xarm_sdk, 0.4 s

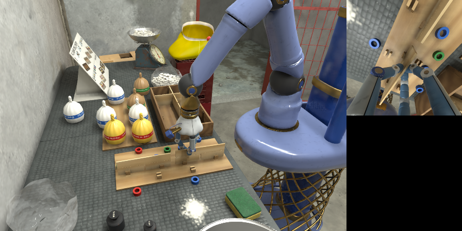R 425 45 63, 0 0 -100, 1 -100 0, 0, tips 0 -10 145, 5 4 145, -5 4 145. Base. Camera 618 690 632, -18 -83 -53, -98 22 -1
arm.set_servo_cartesian([425.3, 45.1, 63.0, -179.9, -0.2, 0.8])
arm.set_gripper_position(0)
arm.move_thumb(0.0, -9.9, 145.4)
arm.move_index(4.7, 3.7, 144.9)
arm.move_middle(-5.1, 3.7, 144.7)
base.move(0.0, 0.0, 0.0)

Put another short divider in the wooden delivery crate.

arm.set_servo_cartesian([426.0, 37.7, 103.9, -179.9, -0.3, 0.8])
arm.set_gripper_position(235)
arm.move_thumb(0.0, 19.6, 124.2)
arm.move_index(-27.5, -16.4, 111.3)
arm.move_middle(27.1, -15.9, 111.2)
base.move(0.1, 0.1, 0.0)
